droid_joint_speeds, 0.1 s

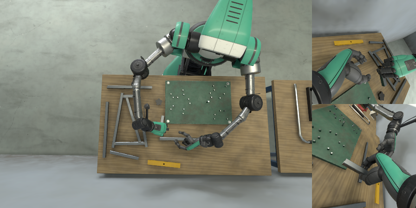R joints 104 41 -72 62 119 -89 -70, 620 -194 145, 7 7 -100, -7 100 6, 14, tips 15 33 124, 23 62 125, 6 62 125, -10 43 55, -22 42 51. L joints 97 20 -66 65 99 -60 62, 655 -79 180, -33 -83 -46, -91 14 40, 44, tips 15 -17 124, 24 -77 126, 6 -76 125, -10 -40 66, -22 -39 60. Torso joints 152. Base. Camera 616 -229 1200, -12 -2 -99, -22 97 0

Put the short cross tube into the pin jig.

[-0.09, 0.43, 0.14, 0.99, -0.24, 0.81, 0.42, 1.00, 0.000, 0.000, 0.000, 0.000, 0.000, 0.000, 0.000, 0.000, 0.000, 0.000, 0.000, 0.000, 0.000, 0.000, 0.000, 0.00, 0.00, 0.00, 0.00, 0.00, 0.00, 0.00, 0.54, 0.000, 0.000, 0.000, 0.000, 0.000, 0.000, 0.000, 0.000, 0.000, 0.000, 0.000, 0.000, 0.000, 0.000, 0.000, 0.000, 0.000, 0.000, 0.00]
